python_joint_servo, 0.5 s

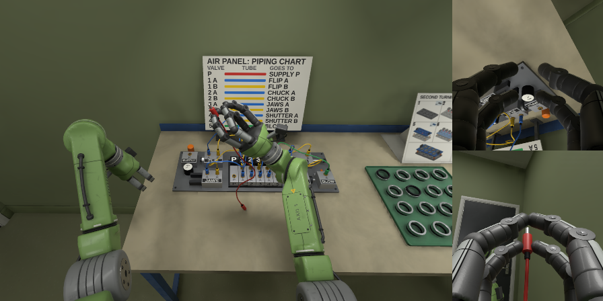R joints -3 -13 59 60 148 -78 18, 548 10 430, 22 75 62, 94 -33 7, 0, tips 18 -5 146, 18 7 146, -18 11 147, -18 -13 147. L joints 17 -3 62 64 77 -148 -79, 551 276 159, 24 -20 -95, 64 77 0, 21, tips 18 19 147, 18 -18 147, -18 -18 147, -18 18 147. Torso joints 776. Base. Head 0 46. Camera 115 1 745, 70 0 -72, 0 -100 0
right.servo_j([-0.045, -0.233, 1.033, 1.043, 2.577, -1.355, 0.312])
right.gripper.move(0.000)
right.move_thumb(0.018, -0.005, 0.146)
right.move_index(0.018, 0.007, 0.146)
right.move_middle(-0.018, 0.011, 0.147)
right.move_ring(-0.018, -0.013, 0.147)
left.servo_j([0.302, -0.049, 1.087, 1.121, 1.339, -2.590, -1.371])
left.gripper.move(0.021)
left.move_thumb(0.018, 0.019, 0.147)
left.move_index(0.018, -0.018, 0.147)
left.move_middle(-0.018, -0.018, 0.147)
left.move_ring(-0.018, 0.018, 0.147)
torso.move(0.776)
base.move(0.000, 0.000, 0.000)
head.move(0.000, 0.798)

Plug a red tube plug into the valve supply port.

right.servo_j([-0.063, -0.206, 1.046, 1.063, 2.614, -1.284, 0.286])
right.move_thumb(0.018, -0.001, 0.145)
right.move_index(0.018, 0.002, 0.144)
right.move_middle(-0.018, 0.003, 0.144)
right.move_ring(-0.018, -0.004, 0.144)
